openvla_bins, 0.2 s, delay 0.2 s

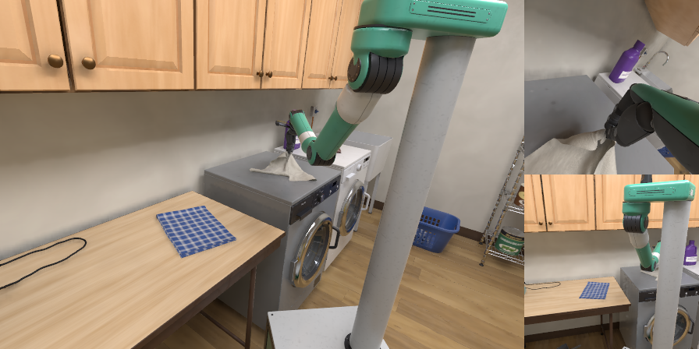R 161 -147 1662, -9 88 46, 19 -44 88, 0, tips 20 49 153, 30 63 155, 6 62 153. Camera 1393, 8 -93 -35

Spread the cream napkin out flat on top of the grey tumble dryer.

128 128 128 128 128 128 0 128 128 128 128 128 128 128 128 128
